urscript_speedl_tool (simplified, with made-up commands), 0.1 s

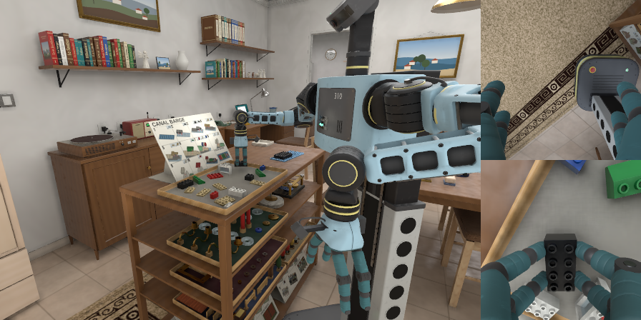R -3 374 1276, 0 100 0, 3 0 -100, 21, tips 19 -19 130, 19 18 130, -19 18 130, -19 -19 130. L 175 362 436, 0 100 0, -20 0 98, 112, tips 19 66 131, 19 -66 131, -19 -66 131, -19 66 131. Base. Camera 421, 0 27 96, 100 2 0

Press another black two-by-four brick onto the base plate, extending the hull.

right: speedl(in_tool([0.108, -0.104, -0.079, -0.01, 0.02, -0.23]), a=5)
right: rq_move(242)
right: set_thumb([0.000, 0.000, 0.000])
right: set_index([0.000, 0.000, 0.000])
right: set_middle([0.000, 0.000, 0.000])
right: set_ring([0.000, 0.000, 0.000])
left: speedl(in_tool([0.000, 0.000, 0.000, 0.00, 0.00, 0.00]), a=5)
left: rq_move(0)
left: set_thumb([0.000, 0.000, 0.000])
left: set_index([0.000, 0.000, 0.000])
left: set_middle([0.000, 0.000, 0.000])
left: set_ring([0.000, 0.000, 0.000])
set_base([0.000, 0.000, 0.00])
